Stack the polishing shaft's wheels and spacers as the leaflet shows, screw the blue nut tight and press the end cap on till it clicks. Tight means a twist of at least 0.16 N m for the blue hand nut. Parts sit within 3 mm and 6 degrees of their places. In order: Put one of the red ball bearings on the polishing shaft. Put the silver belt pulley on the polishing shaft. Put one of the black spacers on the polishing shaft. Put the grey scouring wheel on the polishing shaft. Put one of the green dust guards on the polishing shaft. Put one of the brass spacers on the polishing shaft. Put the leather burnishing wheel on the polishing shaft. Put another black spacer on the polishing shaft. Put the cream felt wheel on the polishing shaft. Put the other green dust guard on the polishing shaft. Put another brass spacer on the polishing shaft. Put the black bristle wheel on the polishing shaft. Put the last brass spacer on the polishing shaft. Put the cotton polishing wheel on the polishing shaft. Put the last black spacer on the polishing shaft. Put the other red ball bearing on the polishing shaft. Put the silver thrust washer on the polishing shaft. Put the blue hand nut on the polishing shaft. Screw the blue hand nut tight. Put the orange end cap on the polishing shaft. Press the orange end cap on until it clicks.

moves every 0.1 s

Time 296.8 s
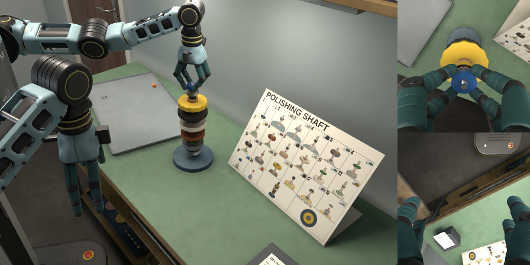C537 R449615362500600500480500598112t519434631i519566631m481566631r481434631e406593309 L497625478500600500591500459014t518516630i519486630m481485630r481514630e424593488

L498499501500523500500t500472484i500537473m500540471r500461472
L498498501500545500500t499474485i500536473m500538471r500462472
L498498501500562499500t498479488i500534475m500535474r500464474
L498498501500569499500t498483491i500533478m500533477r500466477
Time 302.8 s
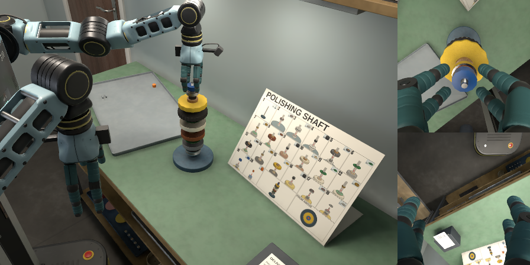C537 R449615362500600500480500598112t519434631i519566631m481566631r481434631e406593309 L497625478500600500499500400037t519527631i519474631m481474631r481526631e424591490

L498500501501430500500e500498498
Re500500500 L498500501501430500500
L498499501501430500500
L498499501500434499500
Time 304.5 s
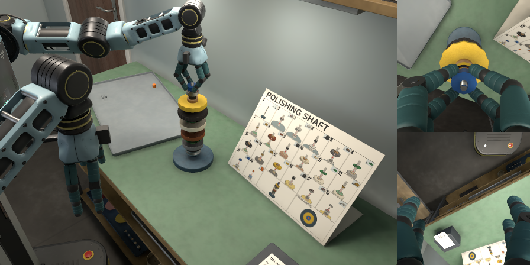C537 R449615362500600500480500598112t519434631i519566631m481566631r481434631e406593309 L497625478500600501590501457013t519514631i519485631m481486630r481515631e424592488

L497499501500523499500t500489496i500516493m500515494r500483493
L497500501500545500500t500482492i500526486m500525487r500473486
L497499501500562500500t500485494i500523488m500522489r500476488
L497499501500568500500t499489495i500520490m500518491r500479490
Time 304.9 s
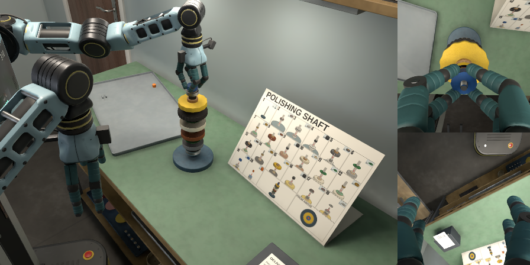C537 R450615362500600500480500598112t519434631i519566631m481566631r481434631e406593309 L497626478500600501558501418007t520510630i519487630m481488630r481513630e424592489

L497499501499570500500t499491496i500517492m500515493r500482492
L497499501499570500500t499493497i500515493m500513494r500485493
L497499501500571500500t499494497i500513494m500511495r500486494
L497499501500570500500t499494498i500512495m500510496r500487495
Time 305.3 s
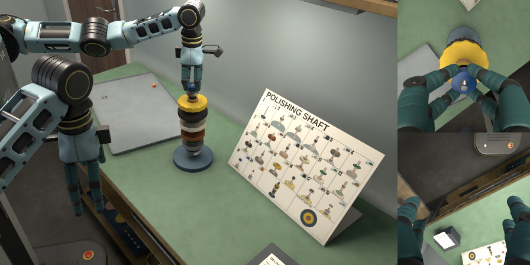C537 R450615362500600500480500598112t519434631i519566631m481566631r481434631e406593309 L497626478500600500479500402008t520511630i519487630m481488630r481514630e424592490

L497499501500570500500
L497499501499570500500i500513494m500511495r500486494
L497499502499571500500r500487494
L497499502499571500500t499494498i500512495m500510496r500487495
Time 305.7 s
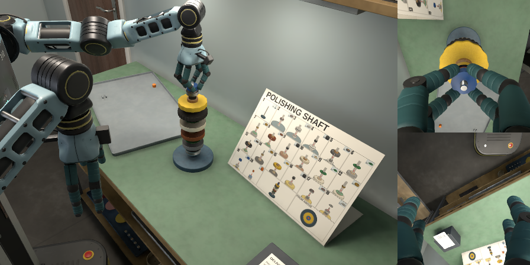C537 R450615362500600500480500598112t519434631i519566631m481566631r481434631e406593309 L497626478500600500414500449008t519511630i519487630m481488630r481514630e424592491

L497499501500570500500t499495498i500511495r500488495
L497499501500570500500m500509496
L497499501500570500500i500510496r500489495
L497499502500570500500t499496499m500508497
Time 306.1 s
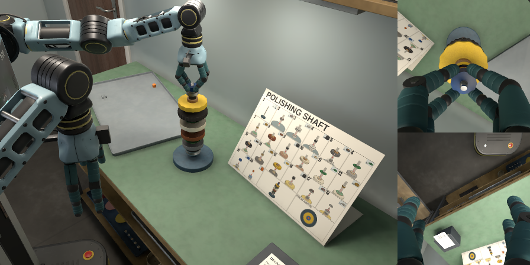C537 R450615362500600500480500598112t519434631i519566631m481566631r481434631e406593309 L497626478500600500404500529009t519511630i519487630m481487630r481514630e424591492

L497499502500570500500
L497499502500570500500t499495498i501511495m501509496
L497499502499571500500
L498499502499571500500t499496498i501510496r501490496
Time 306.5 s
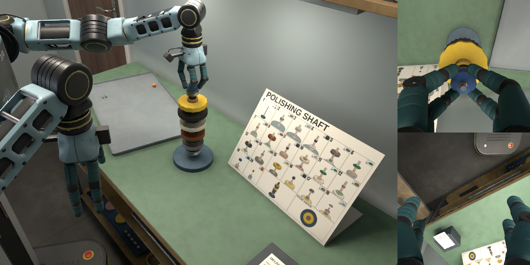C537 R450615362500600500480500598112t519434631i519566631m481566631r481434631e406593309 L497626478500600500447500585009t519511630i519486630m481487630r481513630e424590492

L498499501500571500500i501510496r501490496
L498499501500570499500t499496498i501512495m501510496r501489495
L497499501500570499500t499494498i501514494m501512495r501487495
L497499501500570500500i501515494m501513495r501485494
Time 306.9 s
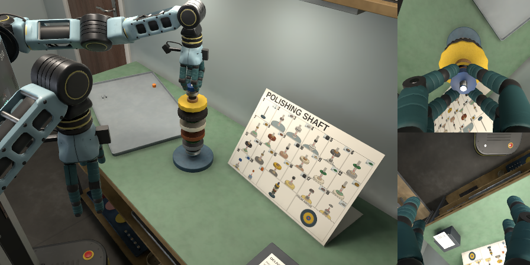C537 R450615362500600500480500598112t519434631i519566631m481566631r481434631e406593309 L497626478500600500537500593008t519511630i519487630m481487630r481513630e424590493

L497499501500570500500t499493497i501516493m501514494r501485493
Re501501500 L498499501500570500500i501515493m501514494e500493500
L497499501500570500500i501514494m501512495r501486494
L497499501500567500500
